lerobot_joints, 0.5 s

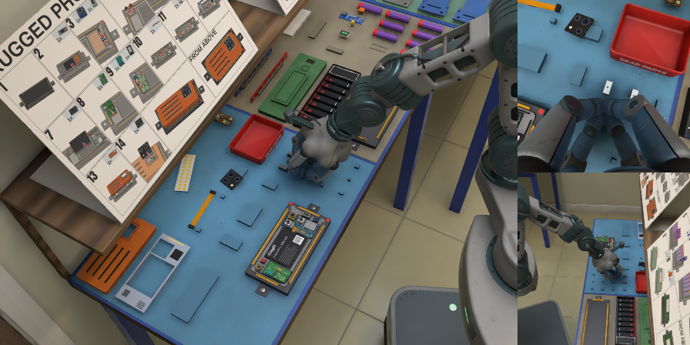R joints 77 -72 6 133 1 10 135, 501 -204 28, 50 -6 -87, -69 -64 -35, 3, tips 0 -10 159, 10 0 159, 0 12 160, -10 0 158. Torso joints 503. Base. Camera 434 551 1061, 12 -58 -81, -99 -10 -8
{"j1.pos": 77.4, "j2.pos": -72.1, "j3.pos": 6.3, "j4.pos": 133.3, "j5.pos": 0.7, "j6.pos": 10.5, "j7.pos": 135.5, "grip.pos": 2, "thumb_x.pos": 0.0, "thumb_y.pos": -10.1, "thumb_z.pos": 159.2, "index_x.pos": 9.8, "index_y.pos": 0.0, "index_z.pos": 158.6, "middle_x.pos": 0.0, "middle_y.pos": 12.4, "middle_z.pos": 159.8, "ring_x.pos": -9.7, "ring_y.pos": 0.0, "ring_z.pos": 157.8, "t1.pos": 502.8, "forward.pos": 0.0, "left.pos": 0.0, "turn_left.pos": 0.0}

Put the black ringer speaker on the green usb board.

{"j1.pos": 78.9, "j2.pos": -74.9, "j3.pos": -1.8, "j4.pos": 137.8, "j5.pos": 1.2, "j6.pos": 14.0, "j7.pos": 136.4, "grip.pos": 0, "thumb_x.pos": 0.0, "thumb_y.pos": 0.0, "thumb_z.pos": 154.4, "index_x.pos": -2.1, "index_y.pos": 0.0, "index_z.pos": 152.1, "middle_x.pos": 0.0, "middle_y.pos": -2.1, "middle_z.pos": 152.5, "ring_x.pos": 1.5, "ring_y.pos": 0.0, "ring_z.pos": 151.8, "t1.pos": 502.8, "forward.pos": 0.0, "left.pos": 0.0, "turn_left.pos": 0.0}
